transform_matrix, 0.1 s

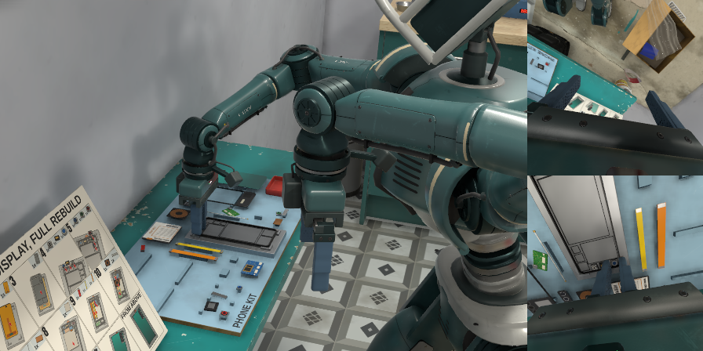R 456 -294 821, 0 0 -100, 35 94 0, 14. L 307 282 1098, 0 0 -100, 0 100 0, 110. Base. Camera 456 1147 1625, -8 -90 -43, -100 7 4
right matrix: -0.937 0.348 -0.001 0.456 0.348 0.937 0.001 -0.294 0.001 0.001 -1.000 0.821; gripper: 0.014
left matrix: -1.000 0.000 0.000 0.307 0.000 1.000 0.000 0.282 0.000 0.000 -1.000 1.098; gripper: 0.110
base: 0.000 0.000 0.000

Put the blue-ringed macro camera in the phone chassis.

right matrix: -0.937 0.349 -0.001 0.456 0.349 0.937 0.002 -0.295 0.001 0.001 -1.000 0.824
